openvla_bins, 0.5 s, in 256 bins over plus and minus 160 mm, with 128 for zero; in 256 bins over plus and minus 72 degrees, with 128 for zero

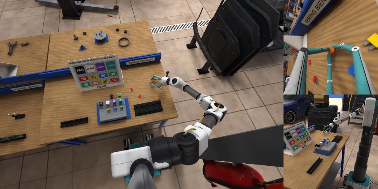R 102 -138 1274, -61 -14 78, 53 66 54, 19, tips 0 -10 195, 18 4 198, -19 4 199. Base. Camera 1136, 0 -41 -91

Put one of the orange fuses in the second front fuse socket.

128 122 113 128 128 128 6 128 128 128 128 128 128 128 128 128 128 128 128
